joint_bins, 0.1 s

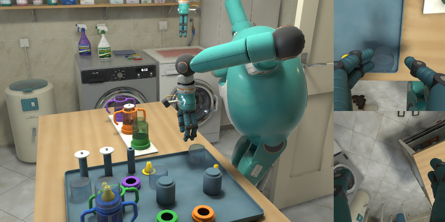R joints 0 136 38 107 138 -92 -51, 336 -284 338, 0 0 -100, 0 100 0, 126, tips 0 -75 146, 12 74 147, -12 74 147. L joints 77 118 -77 122 -76 72 -48, 307 466 107, 0 1 -100, 35 -94 -1, 49, tips 0 34 145, 12 -33 147, -12 -32 146. Torso joints 468. Base. Camera 300 1451 580, 7 -93 -37, -100 -7 0

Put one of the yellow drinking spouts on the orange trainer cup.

128 128 128 128 128 128 128 255 128 128 128 128 128 128 128 128 128 125 139 120 129 129 121 120 101 128 128 128 128 128 128 128 128 128 128 128 128 128
